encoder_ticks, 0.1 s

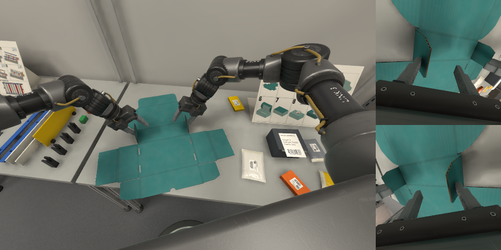R joints 85 27 -106 83 -46 14 -30, 583 -107 86, 1 50 -87, -1 -87 -50, 70. L joints 84 25 -103 80 -49 14 -33, 586 90 86, -1 -50 -86, -1 -86 50, 70. Torso joints 813. Head -14 52. Camera 123 -18 652, 60 -15 -79, -24 -97 0
3019,2359,843,2995,1526,2203,1702,70,3000,2330,880,2960,1491,2210,1675,70,813,1888,2641

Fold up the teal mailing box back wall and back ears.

3007,2329,846,2973,1527,2201,1709,60,2989,2303,882,2944,1496,2199,1684,60,813,1887,2640
